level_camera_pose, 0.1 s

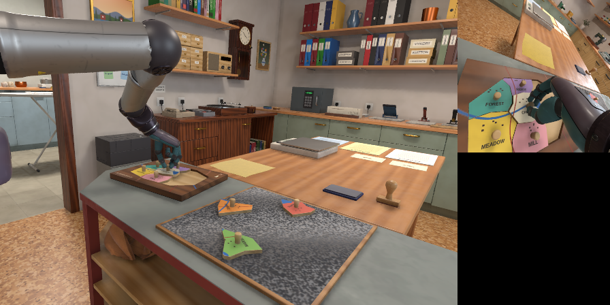R -201 279 936, -1 100 4, 89 -1 45, 7, tips 15 37 124, 23 59 125, 6 57 125, -10 42 58, -22 41 53. Camera 330, 1 24 97, 100 -5 0
R450570484499600504589499545007t500500500i500500500m500500500r500500500l500500500

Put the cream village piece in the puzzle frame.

R450571484499600504589499545000t500504499i500498499m500498499
